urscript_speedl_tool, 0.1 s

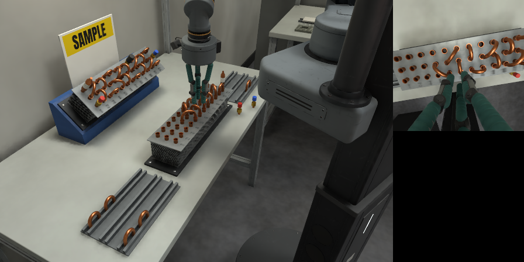R 6 515 871, -1 100 4, -10 -4 99, 19. Base. Camera 678, 0 60 80, 100 0 0

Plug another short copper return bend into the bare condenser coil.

speedl(in_tool([0.122, -0.102, -0.014, 0.04, 0.02, -0.69]), a=5)
rq_move(219)
set_base([0.000, 0.000, 0.00])
